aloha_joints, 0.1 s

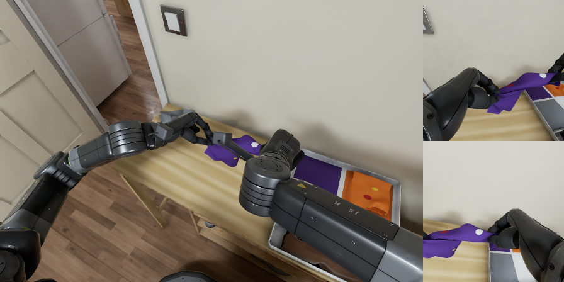R joints 131 32 -118 118 59 -66 117, 508 -78 1132, 32 23 -92, 93 -28 25, 0, tips 16 42 125, 24 51 126, 5 46 125, -10 43 56, -22 41 51. L joints 56 40 -41 124 42 -76 82, 496 81 1099, 24 -60 -76, -97 -16 -18, 0, tips 15 -41 125, 24 -52 126, 7 -49 126, -10 -43 56, -22 -41 51. Torso joints 312. Base. Camera 182 -123 1613, 50 31 -81, 47 -88 -5
[0.981, 0.695, -0.712, 2.166, 0.726, -1.318, 1.423, 0.00, 0.015, -0.041, 0.125, 0.024, -0.052, 0.126, 0.007, -0.049, 0.126, -0.010, -0.043, 0.056, -0.022, -0.041, 0.051, 2.284, 0.559, -2.054, 2.066, 1.038, -1.147, 2.049, 0.00, 0.016, 0.042, 0.125, 0.024, 0.051, 0.126, 0.005, 0.046, 0.125, -0.010, 0.043, 0.056, -0.022, 0.041, 0.051, 0.312, 0.000, 0.000, 0.000]

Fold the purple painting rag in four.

[1.040, 0.702, -0.739, 2.147, 0.770, -1.342, 1.324, 0.00, 0.016, -0.058, 0.119, 0.021, -0.042, 0.122, 0.006, -0.041, 0.121, -0.010, -0.043, 0.056, -0.021, -0.041, 0.051, 2.292, 0.590, -2.088, 2.083, 1.029, -1.056, 1.939, 0.00, 0.017, 0.059, 0.119, 0.021, 0.043, 0.123, 0.005, 0.040, 0.121, -0.010, 0.043, 0.056, -0.021, 0.041, 0.051, 0.311, 0.000, 0.000, 0.000]
